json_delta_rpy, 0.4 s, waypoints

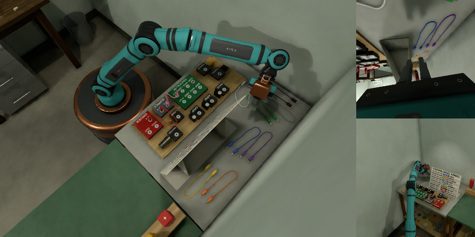R 809 510 114, 33 -67 -66, 90 44 0, 18. Camera 1059 23 1019, -39 18 -90, 55 84 -7

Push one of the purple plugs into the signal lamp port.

{"arm": {"position": {"x": 117.4, "y": -63.3, "z": -70.1}, "rotation": {"roll": 0.6, "pitch": 0.4, "yaw": -1.0}}}
